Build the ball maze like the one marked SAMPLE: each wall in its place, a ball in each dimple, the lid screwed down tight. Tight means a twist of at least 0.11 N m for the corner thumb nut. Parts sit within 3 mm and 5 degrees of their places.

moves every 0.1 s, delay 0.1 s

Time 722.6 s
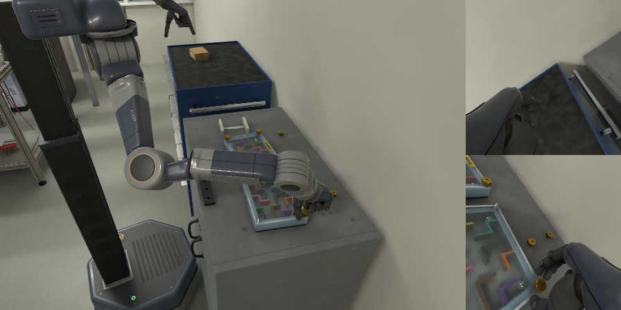C536 R547650384499600499569501572030t515524624i524569625m507569626r490540566l479540559e454607375 L444587576500600500406500467071t515512623i515396624m506456574r490459566l479461560e347559589

R500498501501464499500
R499498501500474499500
R498498500500486500500
hold
hold
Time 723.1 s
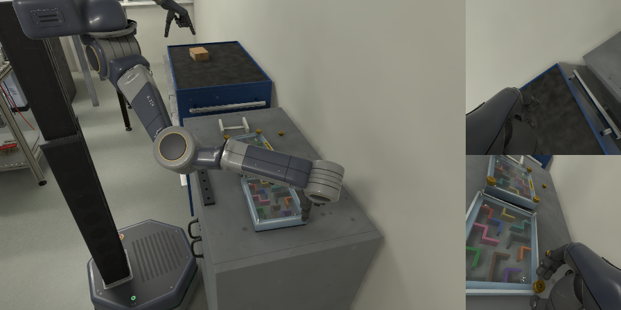C536 R547650385500600500526500596030t515524624i524569625m507569626r490540566l479540559e471595377 L445587576500600500406500467071t515512623i515396624m506456574r490459566l479461560e347559589

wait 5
R499499500
hold
Rt500505500i500495500m499494500
hold
Ri500495500m500494500
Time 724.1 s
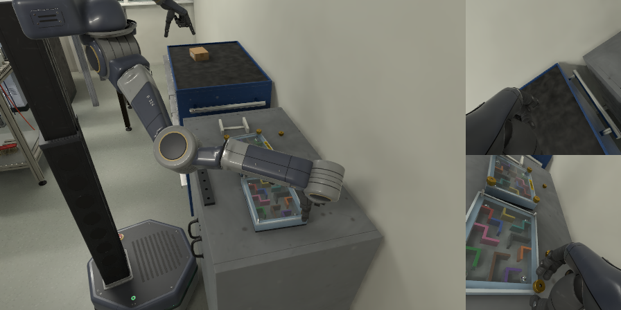C536 R547650385500600500527500596028t515525624i524568625m507568626r490540566l479540559e471595377 L444587576500600500406500467071t515512623i515396624m506456574r490459566l479461560e347559589

Rt500504500i500495500m500494500
Rt500504500i500495500m500494500
Ri500494500m500494500
Rt500499500i500494500m500494500
Rt500503499i499498499m500498498
